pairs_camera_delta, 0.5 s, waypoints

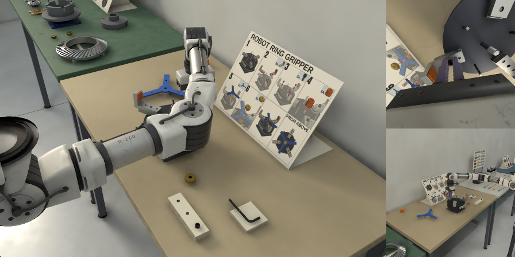R 8 -80 1210, 0 79 61, -95 20 -26, 12. Base. Camera 796, 1 -80 -61

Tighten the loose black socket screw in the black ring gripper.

position x=+0 y=+1 z=+1 rotation rx=+0.1 ry=+55.3 rz=+42.6 grip=-12 | base forward=+0 left=+0 turn_left=+0.0
